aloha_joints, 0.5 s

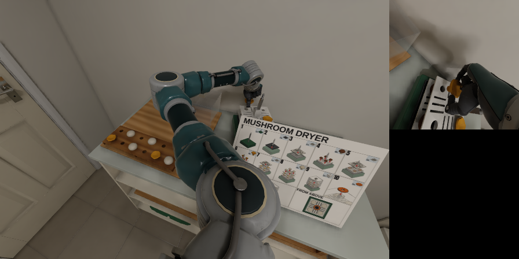R joints 88 42 94 92 -66 -54 -60, 64 -763 171, -25 -1 -97, 5 -100 0, 22, tips 17 21 106, 17 72 108, 6 44 67, -10 41 61, -21 40 55. Torso joints 740. Base. Head -68 45. Camera 82 -82 613, 26 -65 -71, -93 -37 0
[1.538, 0.735, 1.637, 1.604, -1.153, -0.942, -1.042, 0.23, 0.017, 0.021, 0.106, 0.017, 0.072, 0.108, 0.006, 0.044, 0.067, -0.010, 0.041, 0.061, -0.021, 0.040, 0.055, 0.740, 0.000, 0.000, 0.000, -1.186, 0.785]

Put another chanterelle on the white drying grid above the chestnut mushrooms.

[1.514, 0.733, 1.717, 1.592, -1.121, -0.879, -1.062, 0.19, 0.017, 0.023, 0.106, 0.017, 0.069, 0.107, 0.006, 0.044, 0.068, -0.010, 0.042, 0.060, -0.021, 0.040, 0.055, 0.740, 0.000, 0.000, 0.000, -1.186, 0.785]
